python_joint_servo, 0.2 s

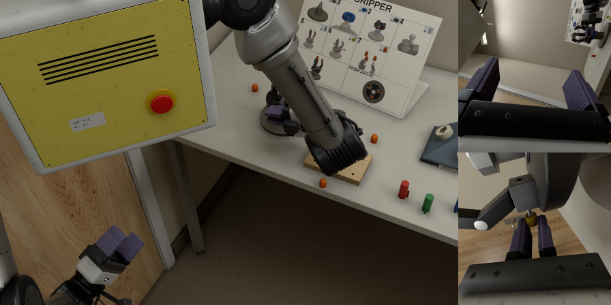R joints -20 23 12 71 126 -63 -31, 310 -383 101, 73 66 -18, -13 -12 -98, 13. L joints -56 1 -4 92 123 -91 105, -28 69 208, 38 -85 37, 37 -23 -90, 94. Torso joints 602. Base. Camera -683 -27 1100, 66 -15 -73, -31 -95 -9
right.servo_j([-0.356, 0.400, 0.216, 1.231, 2.196, -1.100, -0.543])
right.gripper.move(0.013)
left.servo_j([-0.986, 0.018, -0.074, 1.598, 2.143, -1.594, 1.838])
left.gripper.move(0.094)
torso.move(0.602)
base.move(0.000, 0.000, 0.000)

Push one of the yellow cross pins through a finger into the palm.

right.servo_j([-0.339, 0.404, 0.219, 1.211, 2.198, -1.102, -0.540])
right.gripper.move(0.000)
